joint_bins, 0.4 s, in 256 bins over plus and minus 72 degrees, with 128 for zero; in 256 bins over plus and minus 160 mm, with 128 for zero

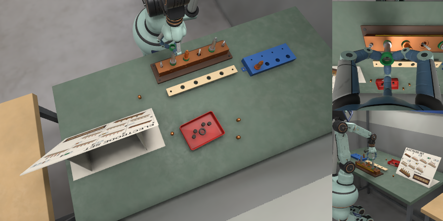R joints -5 -23 130 -2 62 -63, 245 19 147, 0 -1 -100, 35 94 -1, 26, tips 0 -23 132, 18 9 132, -17 10 132. Torso joints 166. Base. Camera 716 -91 760, -30 4 -95, 19 98 -2

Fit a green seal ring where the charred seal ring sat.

89 133 123 120 130 170 20 128 128 128 128 128 128 128 128 128 128 128 128 128
